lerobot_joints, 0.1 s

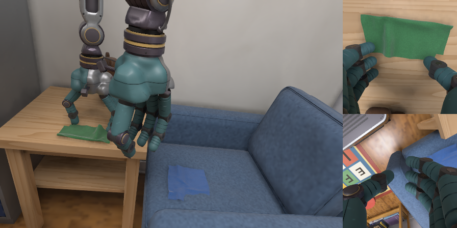R joints -51 60 -15 103 -4 30 -15, 503 239 790, 1 0 -100, 49 87 1, 26, tips 0 -29 232, 37 26 235, 0 26 234, -37 26 235. L joints 39 41 -19 125 -33 -1 -18, 309 567 635, 0 0 -100, -100 -1 0, 115, tips 0 74 232, 37 -70 235, 0 -70 235, -37 -70 235. Torso joints 52. Camera 517 -210 1128, 12 87 -47, 99 -5 15
{"right_j1.pos": -50.5, "right_j2.pos": 60.3, "right_j3.pos": -14.7, "right_j4.pos": 103.4, "right_j5.pos": -3.7, "right_j6.pos": 30.0, "right_j7.pos": -15.3, "right_grip.pos": 13, "right_thumb_x.pos": 0.0, "right_thumb_y.pos": -28.9, "right_thumb_z.pos": 231.9, "right_index_x.pos": 36.8, "right_index_y.pos": 25.7, "right_index_z.pos": 234.7, "right_middle_x.pos": 0.0, "right_middle_y.pos": 25.6, "right_middle_z.pos": 234.5, "right_ring_x.pos": -36.8, "right_ring_y.pos": 25.9, "right_ring_z.pos": 234.8, "left_j1.pos": 39.2, "left_j2.pos": 41.2, "left_j3.pos": -19.4, "left_j4.pos": 124.8, "left_j5.pos": -33.2, "left_j6.pos": -0.7, "left_j7.pos": -18.2, "left_grip.pos": 57, "left_thumb_x.pos": 0.0, "left_thumb_y.pos": 73.6, "left_thumb_z.pos": 231.9, "left_index_x.pos": 36.8, "left_index_y.pos": -70.0, "left_index_z.pos": 234.6, "left_middle_x.pos": 0.0, "left_middle_y.pos": -70.2, "left_middle_z.pos": 234.8, "left_ring_x.pos": -36.8, "left_ring_y.pos": -70.3, "left_ring_z.pos": 234.5, "t1.pos": 51.6}

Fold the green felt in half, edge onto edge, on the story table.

{"right_j1.pos": -50.5, "right_j2.pos": 60.3, "right_j3.pos": -14.7, "right_j4.pos": 103.4, "right_j5.pos": -3.7, "right_j6.pos": 30.1, "right_j7.pos": -15.3, "right_grip.pos": 13, "right_thumb_x.pos": 0.0, "right_thumb_y.pos": -28.7, "right_thumb_z.pos": 232.1, "right_index_x.pos": 36.9, "right_index_y.pos": 25.8, "right_index_z.pos": 234.7, "right_middle_x.pos": 0.0, "right_middle_y.pos": 25.5, "right_middle_z.pos": 235.0, "right_ring_x.pos": -36.9, "right_ring_y.pos": 25.5, "right_ring_z.pos": 234.8, "left_j1.pos": 39.0, "left_j2.pos": 42.1, "left_j3.pos": -19.8, "left_j4.pos": 124.5, "left_j5.pos": -33.0, "left_j6.pos": -1.5, "left_j7.pos": -18.2, "left_grip.pos": 57, "left_thumb_x.pos": 0.0, "left_thumb_y.pos": 72.9, "left_thumb_z.pos": 232.0, "left_index_x.pos": 36.9, "left_index_y.pos": -70.3, "left_index_z.pos": 234.6, "left_middle_x.pos": 0.0, "left_middle_y.pos": -69.8, "left_middle_z.pos": 234.8, "left_ring_x.pos": -36.9, "left_ring_y.pos": -70.8, "left_ring_z.pos": 234.5, "t1.pos": 51.6}
